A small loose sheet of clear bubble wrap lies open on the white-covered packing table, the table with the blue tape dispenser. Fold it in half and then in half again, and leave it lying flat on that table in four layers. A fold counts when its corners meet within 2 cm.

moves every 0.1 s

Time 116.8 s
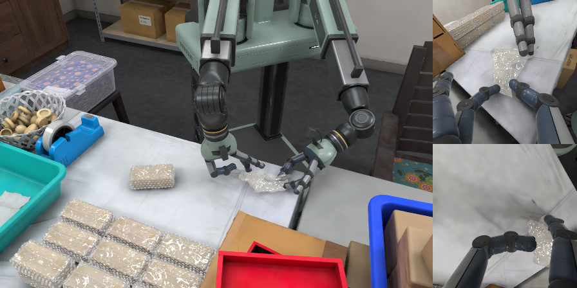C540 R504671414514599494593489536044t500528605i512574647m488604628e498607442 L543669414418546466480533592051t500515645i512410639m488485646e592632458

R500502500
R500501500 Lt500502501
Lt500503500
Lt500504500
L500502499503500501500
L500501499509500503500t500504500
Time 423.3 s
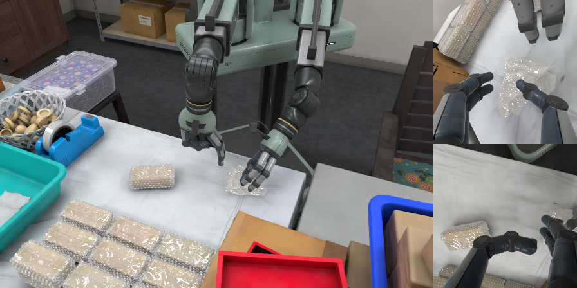C540 R485657424490599501599510489025t500527602i512569647m488569646e495595448 L518665408440561448487557581038t500528645i512473647m488472647e561621463

R500518506501488501500
R501521506501486501500t500500501
R502520504500487500500t500500501
R503519502500488500500t500499498
R504515500500490500500
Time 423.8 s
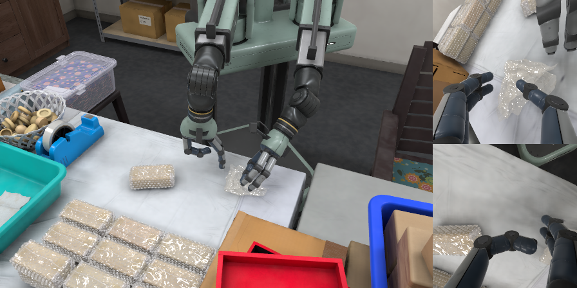C540 R486665426489599500599511506025t500527601i512569647m488569646e495601451 L518665408440561448487557581038t500528645i512473647m488472647e561621463

R506510499500493500500
R508505499
R509502499
R509501499
R509500499t500501501
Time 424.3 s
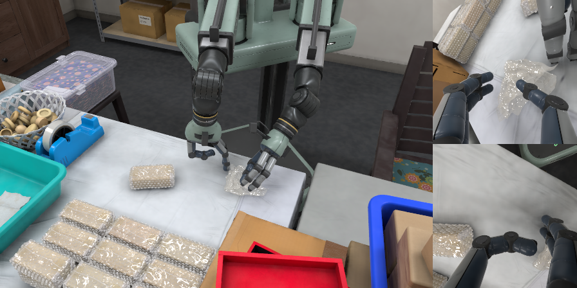C540 R488667426489599499599511511026t500526600i512569647m488569646e498603451 L518665408440561448487557581038t500528645i512473647m488472647e561621463

R508500499
R508500499500500499500
R507501498
R507501497500500498500
R507501497t500500501
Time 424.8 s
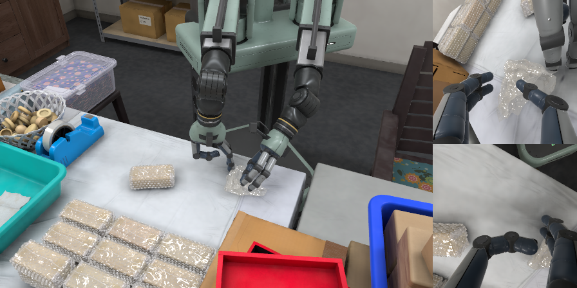C540 R491667425491600499599509511025t500527601i512569647m488569647e499603451 L518665408440561448487557581038t500528645i512473647m488472647e561621463

R507501496501500497500t500500502
R507501496t500500501
R506501496501500497500t500499498
R505501496500500497500t500499497
R504501495500500497500
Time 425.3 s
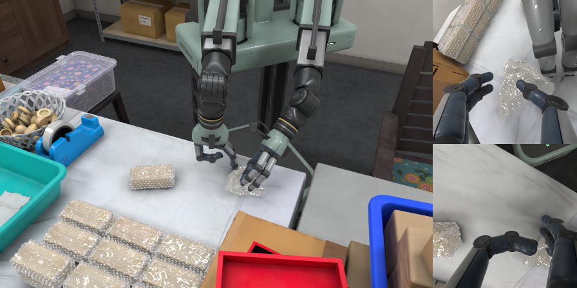C540 R494668424495600500599505511025t500526600i512569647m488569647e500604449 L518665408440561448487557581038t500528645i512473647m488472647e561621463

R503501494500500497500
R503501494500500497500
R503501494500500497500t500500501
R503501494500500497500t500500502
R502501495t500501502
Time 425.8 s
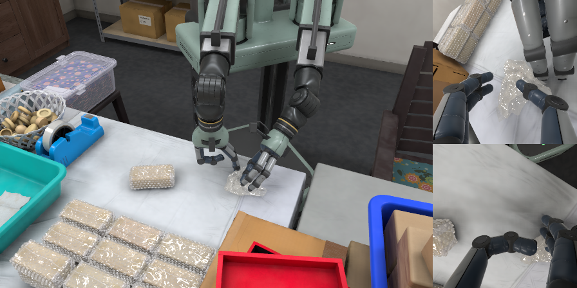C540 R495668422499600500599501511025t500526601i512569647m488569647e499604447 L518665408440561448487557581038t500528645i512473647m488472647e561621463

R501501497501500498500 Lt500514502
hold
Rt500500501
Rt500500502
Rt500500501
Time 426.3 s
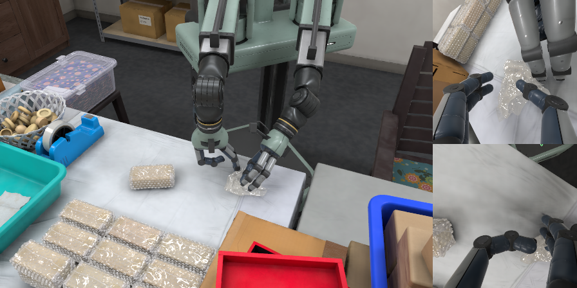C540 R495669422500600501599500511025t500527603i512569647m488569647e498604446 L518665408440561448487557581038t500527645i512473647m488472647e561621463

Rt500499498
Rt500499497
Rt500499497
R501500498
hold
Rt500500501 Lt500515503
R500500499t500501502
Rt500501502
Lt500515502
R500500500
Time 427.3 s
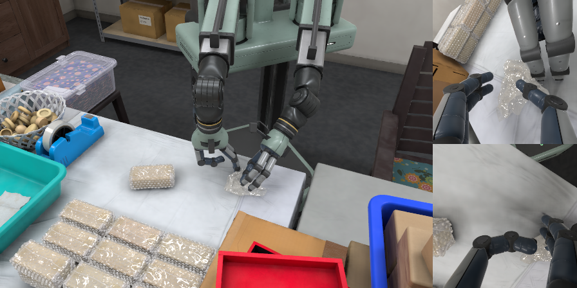C540 R495669421500600501599500511025t500527602i512569647m488569647e498604445 L518665408440561448487557582038t500527645i512473647m488472647e561621463

R499499503499500502500
R498497506499500503500t500500501
R497496509499500505500t500500501
R496495510499500505500t500499498
R494495510499500505500t500499497
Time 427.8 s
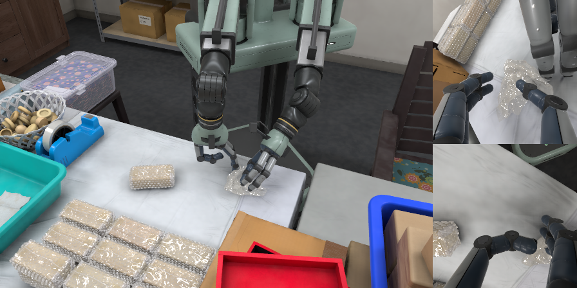C540 R494668424495600499599505512025t500527601i512569647m488569647e499604449 L518665408440561448488557582038t500527645i512473647m488472647e561621463

R493494510499501504500
R491492509500502504500
R489489509500503504500
R488486508500505503500t500500501
R487483507500507502500t500500502
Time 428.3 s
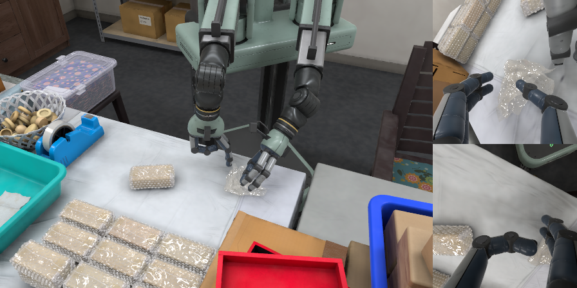C540 R490664428490600499599510508025t500526600i512569647m488569647e499601453 L518665408440561448488557582038t500527645i512473647m488472647e561621463

R488480501500509501500t500501502
R489478494500511501500
R493480485500514501500
R496485479501515501500
R498491482501512500500t500500501 Lt500516501
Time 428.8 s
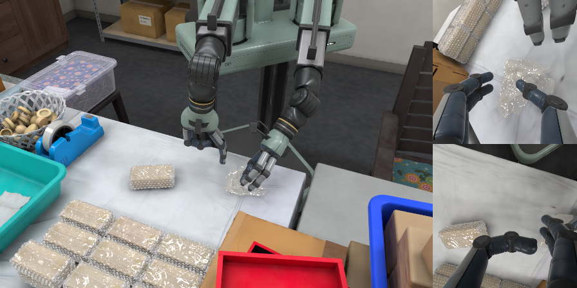C540 R486656424489599501599511491025t500527602i512569647m488569647e496595450 L518665408440561448487557582038t500527645i512473647m488472647e561621463

hold
R500498495t500499498
Lt500515502
hold
hold
L500499500t500515503
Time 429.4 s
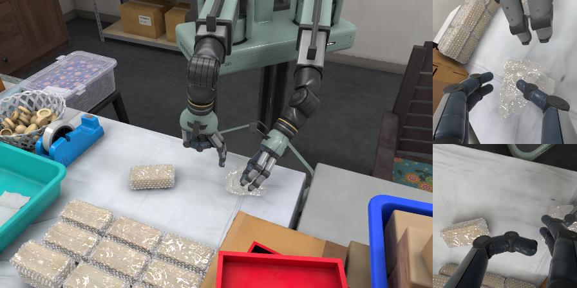C540 R486656422490599501599510487026t500526600i512569647m488569647e496594446 L518665408440561448487557581039t500528644i512473647m488472647e561621463

Rt500500501 L501492500
Rt500501502 L501488500t500514503
L500485501
L501483501499501499500t500505501
Rt500500501 L501480502498502499500t500500499
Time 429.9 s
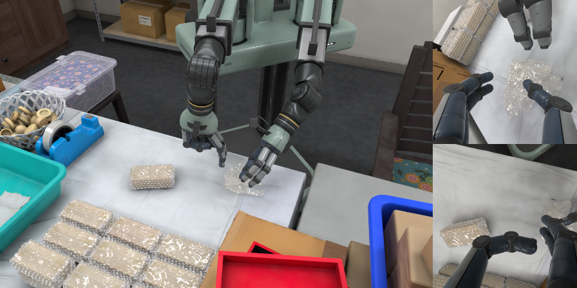C540 R486656422490599502599510487025t500527602i512569647m488569647e496594446 L518661408440562449488557581051t500541647i512473647m488472647e561617463

Rt500500501 L502479502498502498500t500492499
L503481505496502498500t500490499
Rt500499498 L506485512491502496500t500491499
Rt500499497 L509489519486503495500
L512493525482503494500
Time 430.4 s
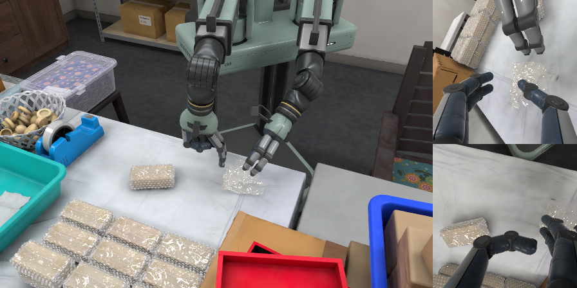C540 R486656422490599502599510487025t500526601i512569647m488569647e496594446 L520654411441560445493564577041t500530646i512473647m488472647e562613469

L513495527480503493500
L513496528480503493500
Rt500500501 L513498528480503493500
Rt500501502 L510503525480503492500
L508509521481503490500
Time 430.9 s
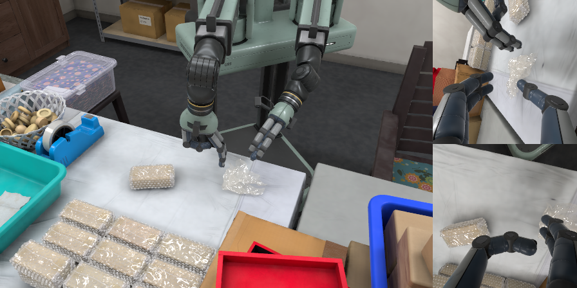C540 R486656422490599502599510487025t500526601i512569647m488569647e496594446 L525653422444548433504583556040t500529646i512473647m488472647e565616486

L505515517482503488500
L504517515483503488500
L503514511488502491500
Rt500500501
hold
